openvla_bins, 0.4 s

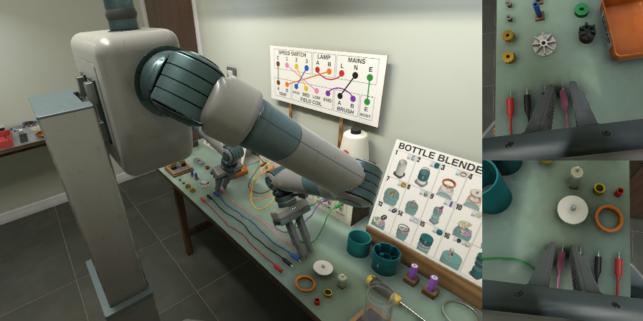R 214 301 1027, 35 93 2, -81 32 -49, 27. L -93 123 1421, -23 60 76, 81 -31 50, 27. Camera 1592, -7 -89 -45

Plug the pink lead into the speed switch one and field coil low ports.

122 128 137 127 128 128 53 134 134 122 128 128 128 54
